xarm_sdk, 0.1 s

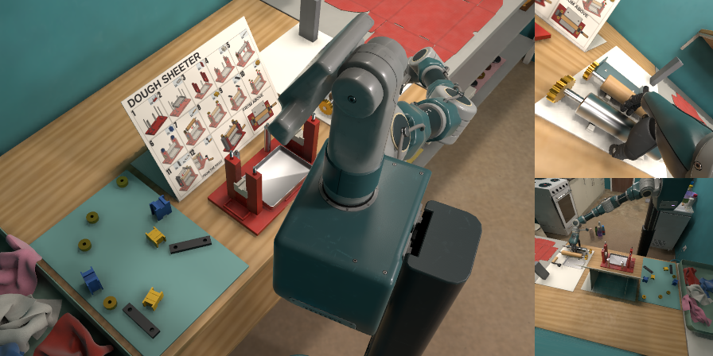R 169 -751 37, 10 -3 -99, 95 -29 10, 66, tips 15 6 125, 24 87 126, 6 87 125, -10 40 66, -21 39 59. Base. Camera -39 460 1220, 25 -55 -80, -91 -41 0
arm.set_servo_cartesian([169.3, -751.5, 36.8, 174.1, -0.1, 73.3])
arm.set_gripper_position(581)
arm.move_thumb(14.6, 6.4, 124.7)
arm.move_index(24.1, 86.7, 125.7)
arm.move_middle(6.4, 87.2, 125.3)
arm.move_ring(-9.7, 39.9, 65.8)
arm.move_little(-21.4, 39.3, 59.4)
base.move(0.0, 0.0, 0.0)

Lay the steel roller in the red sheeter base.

arm.set_gripper_position(520)
arm.move_thumb(14.6, 9.4, 124.8)
arm.move_index(24.1, 82.7, 125.7)
arm.move_middle(6.4, 82.2, 125.3)
arm.move_little(-21.3, 39.2, 59.1)
base.move(0.0, -0.2, 0.0)
